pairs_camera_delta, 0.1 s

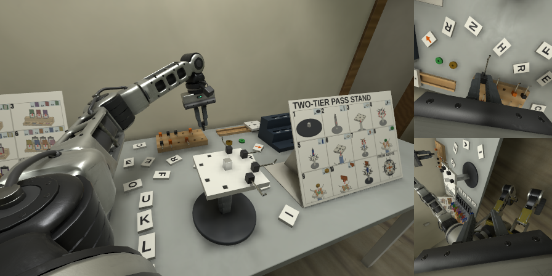R 268 124 75, -59 43 69, 59 81 0, 36. L -17 -58 627, 15 85 50, -95 27 -18, 13. Base. Head 48 29. Camera 1156, 0 -87 -49

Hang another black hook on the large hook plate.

R: position x=+0 y=+0 z=+0 rotation rx=+0.1 ry=+0.0 rz=+0.1 | L: position x=+39 y=-5 z=-44 rotation rx=-0.6 ry=+2.0 rz=-2.0 grip=-13 | base forward=+0 left=+0 turn_left=+0.0
